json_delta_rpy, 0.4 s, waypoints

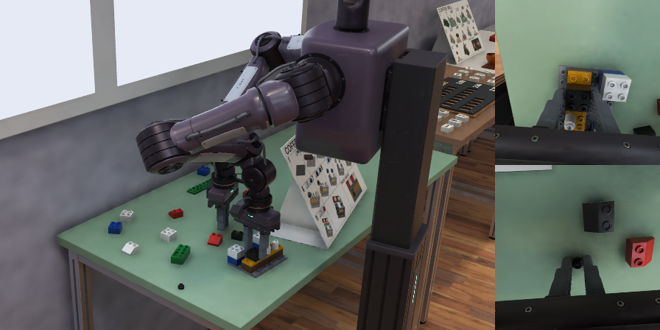R 379 -34 15, 0 0 -100, -10 100 0, 15. L 213 108 53, 0 0 -100, 97 -26 0, 37. Base. Camera -377 1435 917, 39 -83 -40, -90 -44 4

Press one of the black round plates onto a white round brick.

{"right": {"position": {"x": -4.9, "y": 2.3, "z": 15.6}, "rotation": {"roll": 0.1, "pitch": -0.3, "yaw": -0.6}, "grip": 0.00}, "left": {"position": {"x": 9.8, "y": 13.3, "z": 27.2}, "rotation": {"roll": -0.3, "pitch": 0.1, "yaw": -0.2}, "grip": 0.26}, "base": {"forward": 0.3, "left": 0.1, "turn_left": 0.0}}
